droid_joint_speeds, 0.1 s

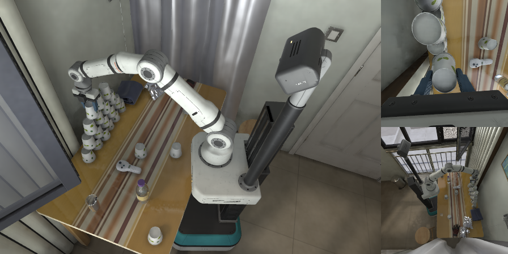R joints 19 45 73 0 62 -92, 679 -209 324, 0 1 -100, -95 30 0, 49. Torso joints 614. Base. Camera 281 649 1297, -8 -61 -79, -100 1 9

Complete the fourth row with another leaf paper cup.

[0.05, 0.25, -0.34, 0.00, 0.10, -0.05, 0.56, -0.001, 0.000, 0.000, 0.00]
